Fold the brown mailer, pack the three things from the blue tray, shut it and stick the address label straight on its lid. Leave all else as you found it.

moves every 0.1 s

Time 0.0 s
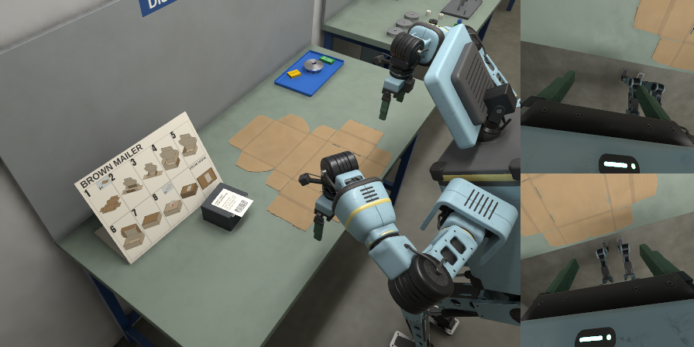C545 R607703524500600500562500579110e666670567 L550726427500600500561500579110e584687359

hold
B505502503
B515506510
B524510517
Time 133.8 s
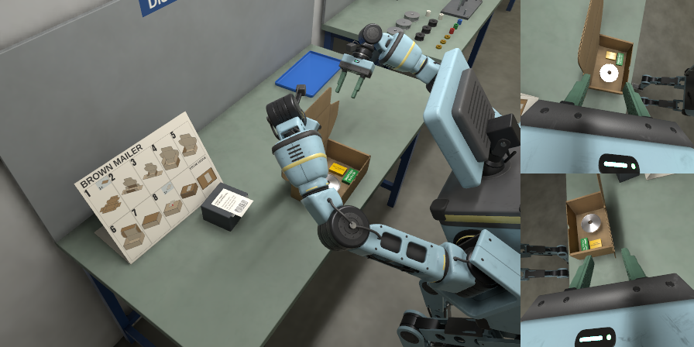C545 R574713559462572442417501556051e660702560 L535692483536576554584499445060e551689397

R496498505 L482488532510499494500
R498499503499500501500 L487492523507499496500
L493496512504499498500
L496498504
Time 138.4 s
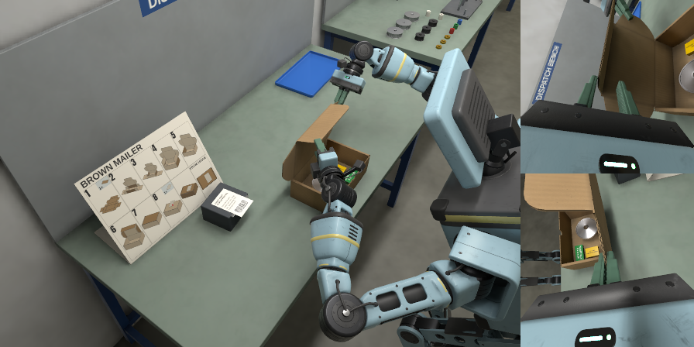C545 R567724551460571442417499556002e658709560 L544708484484513598516598490036e549720356

L486498479485499479500
L485498480485499479503e503485493
L484499479484500478500e500493501
L482500478482500475500e498492505
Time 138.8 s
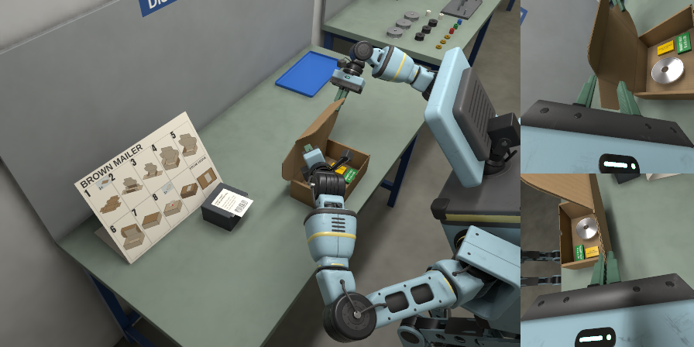C545 R567724551460571441417500556002e658709560 L538707475491538592546584470039e551712353

L480500479481500473500e496489512
L479500485482499473503e494488520
Re500497500 L478504495481499473500e492488532
L477508504481499474500e491488545
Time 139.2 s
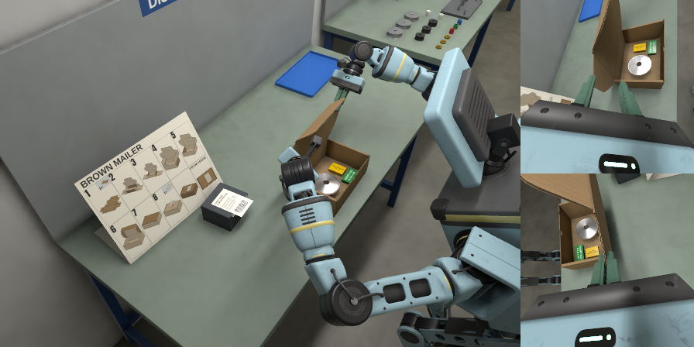C545 R567724551460571441417500556002e658709560 L528707468511561579573548452042e548708362

L478510509483499476500e492489550
L481511511484499478500e496489550
L485511512486499480497e499490549
L494518518490499486500
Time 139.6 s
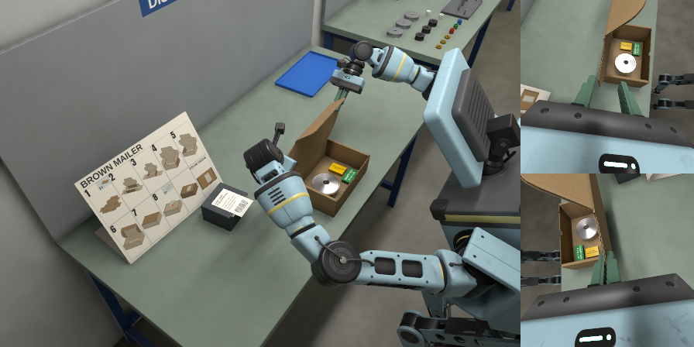C545 R567724551460571441417500556002e658708560 L520711473533570563584509446039e546703383

L502528525494499493497
L508530525497499497500
L509524520499500499464
L507514511
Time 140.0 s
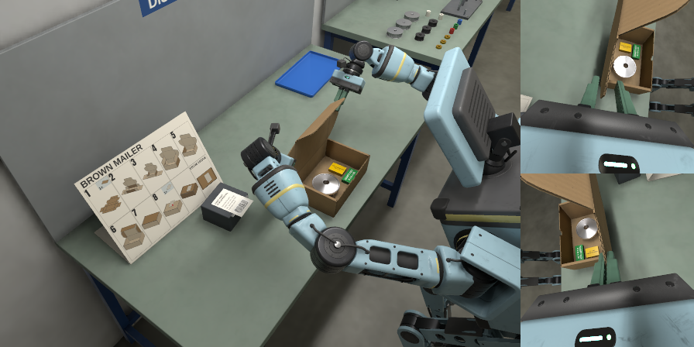C545 R567724551460571441417500556002e658708560 L522722482539571559584499446022e546707392

hold
L500500500
R501500500500501500500 L500500500500499500500
R502500498500509500500 L502500499500490500500
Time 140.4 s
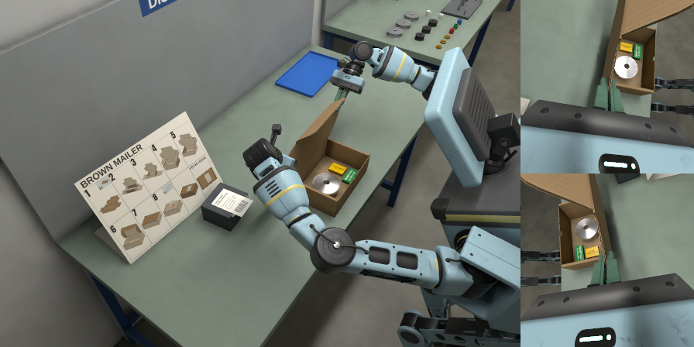C545 R567724551460571442417500556002e659708560 L523724483538571560584500446002e546708392

R505500496500519500500 L506500497500480501500e498500463
R508500493501528500500 L509500496500472501500e500496455
R508501491500533499500 L511499496500468501500e503490458
R507501490500533499500 L511499498499467500500e505483469
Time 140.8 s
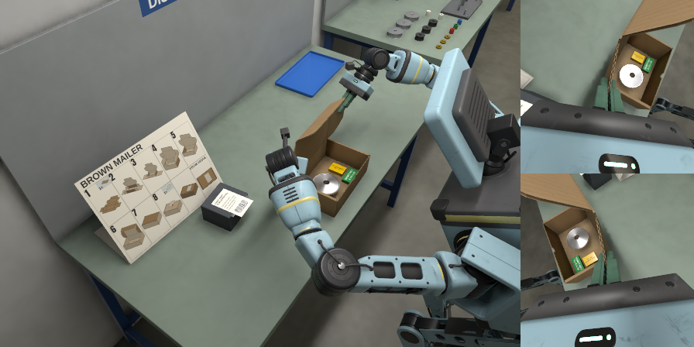C545 R570724548440570461444499583002e675710567 L527724482513570570598500482002e546707375

R505501490500531498500 L511499499499468500500e506479479
R504501490500530498500 L511499501499470500500e505479492
R503501489500530498500 L511499502499470500500e504479502
R502501489500530498500e493488497 L511499503499470501500e503481510
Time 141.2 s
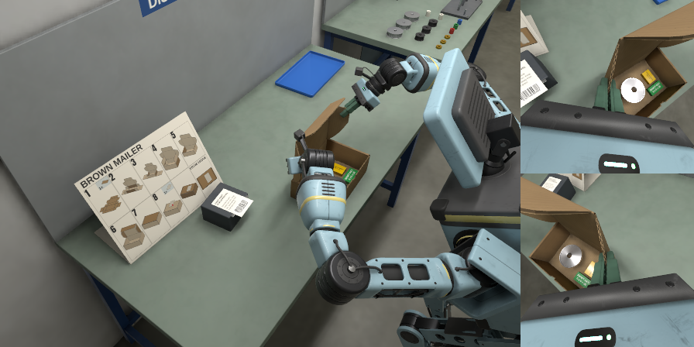C545 R571724543429570491487500599002e682704568 L532724482481570568596499528002e548698370

R501502488500531500500e483497496 L511499504500469502500e500490520
R501503487501531502500e476497494 L512500504502469503500e498498527
R501504486502530504500 L513501504504469504500
R502505486503530507500 L514502504506470506500
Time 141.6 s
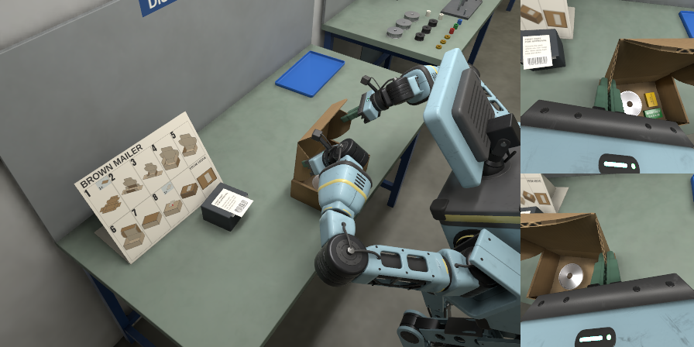C545 R572724538430566526534499594002e674702565 L537725484449567554573501568002e548695380

R505507486504525510500 L515503502508475509500
R506509487505520512500 L515505500510480510500
R505507491503511508500 L510504499507489508500
R502503497501504502500 L504501500503496503500
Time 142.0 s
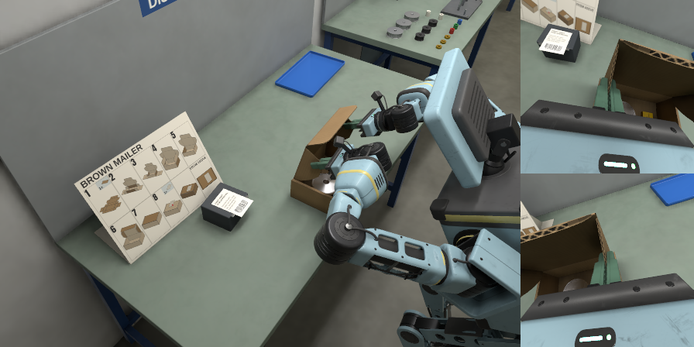C545 R574726533431552550560502580002e664702562 L542727484427554543550499587002e548694392

hold
hold
R506509495506501508500 L507505496506499510500e500503504
R513516491512502517500 L514513492512498519500e498509508
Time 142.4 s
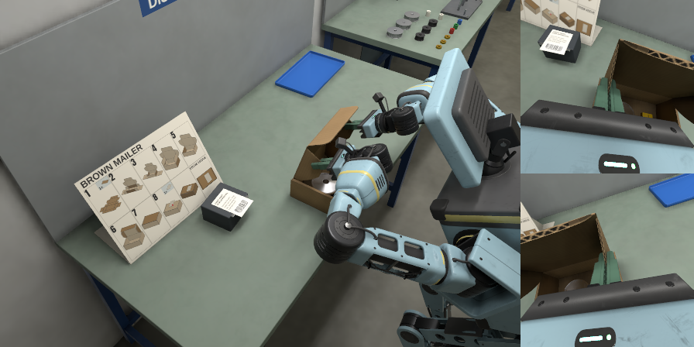C545 R575727532429547553561502579002e664703562 L543728483424548543549498587002e548695393

R515520489514501520500e494520500 L516517490514499522500e498517514
R514521490514500519500e491522498 L515518491514500521500e498521518
R513524492516500520500e489526497 L514521492514501523500e500524523
R511525493516499519500e487526495 L512522493513501522500e502525523
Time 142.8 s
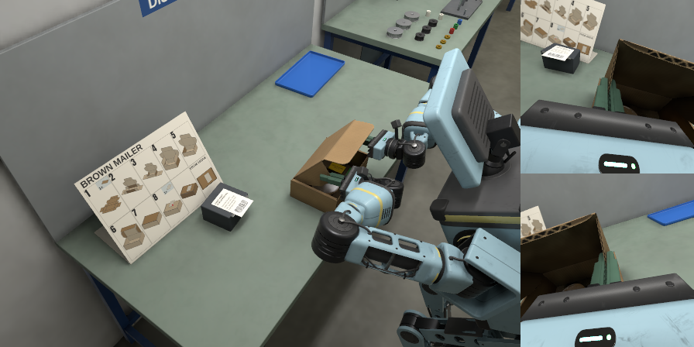C545 R581736528420510559560505580002e661713561 L550736479414512549549496587002e548704400

R507515495510499511500e492516496 L508513495508501514500e501515516
R501504498502500500500e498505499 L502501499501501503500
R495490504494499486500e513496506 L494487504490502490500
R491481508490497477524e523492512 L489478506484504483524
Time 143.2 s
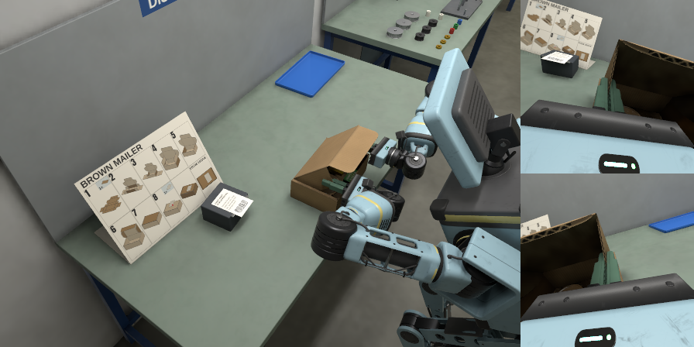C545 R582737527419506558559503581002e661716562 L550738479414507551551497586002e547704400

R493486506492496482500e517495508 L492483504488504487500
R497494502 L497493501
hold
R501498500500500500500 L501499499500500500500
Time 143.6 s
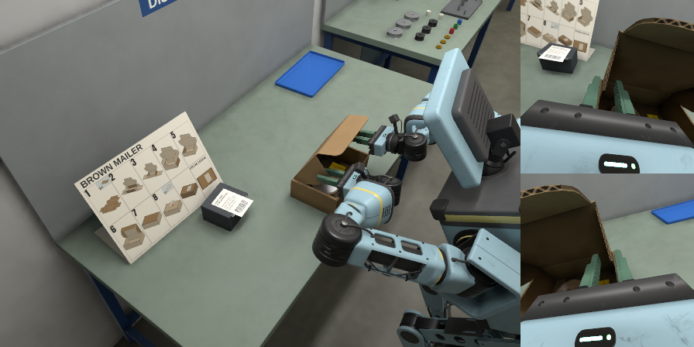C545 R580734529419523554556500583026e666715564 L548733480418523553554500584026e547698394

R512496493497499495500 L512496492496501495500
R525493485494499489500 L523493483492501490500
R531491480492499486500e502483500 L529492479490501487500e504483492
R529492481490500485500e500482499 L527493480490500485500e504482492
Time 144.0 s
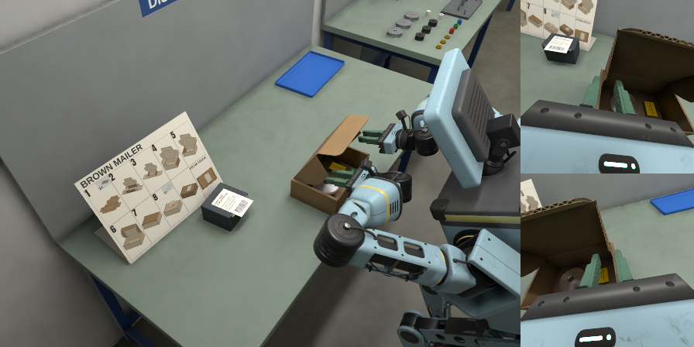C545 R587732525422534552555499584026e667711564 L555731475422535552555501583026e548694391

R522495490489500485500e504486500 L517495483490500485500
R516497501489500484521 L505497484489499484520
R518495520488500481500 L487493475487499481500
R521491536487499480522 L473487465485501480523
